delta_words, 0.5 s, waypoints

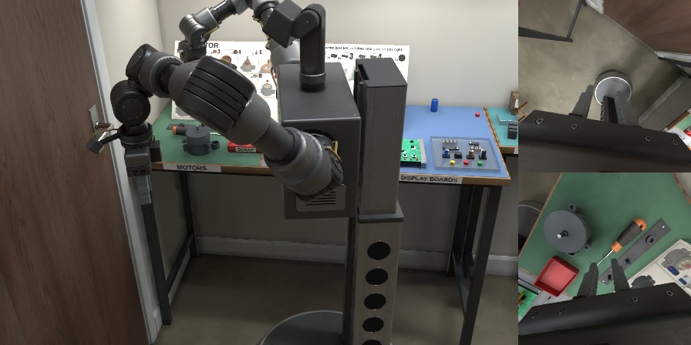R -250 838 1864, 0 100 -1, -71 1 71, 24. L -271 659 1039, 0 100 0, -13 0 99, 39. Base. Camera 962, -2 51 86, 100 4 0

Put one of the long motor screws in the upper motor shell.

R right 1 down 53 away 83 tipaway 1 cw 5 L near 1 B500500500
